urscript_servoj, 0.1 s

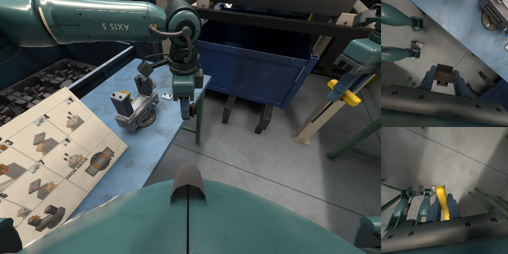R joints 101 73 -80 110 -80 108 -151, 393 -358 331, 0 0 -100, 17 -99 0, 16. L joints 105 17 -99 96 -76 84 -13, 428 11 261, 0 0 -100, 100 -1 0, 40. Torso joints 405. Base. Head -1 51. Camera 106 -1 567, 63 -1 -77, -1 -100 0
servoj([1.7646, 1.2709, -1.4042, 1.9114, -1.3952, 1.8834, -2.6418]) # right
rq_move(218) # right
servoj([1.8356, 0.2891, -1.7311, 1.6735, -1.3265, 1.4625, -0.2303]) # left
rq_move(163) # left
set_torso([0.405])
set_base([0.000, 0.000, 0.0000])
set_head([-0.0113, 0.8844])

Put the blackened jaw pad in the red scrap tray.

servoj([1.7648, 1.2695, -1.4042, 1.9110, -1.3951, 1.8843, -2.6407]) # right
rq_move(255) # right
servoj([1.8362, 0.2907, -1.7298, 1.6739, -1.3255, 1.4628, -0.2313]) # left
rq_move(186) # left
set_base([-0.004, 0.006, -0.0151])
set_head([-0.0113, 0.8834])
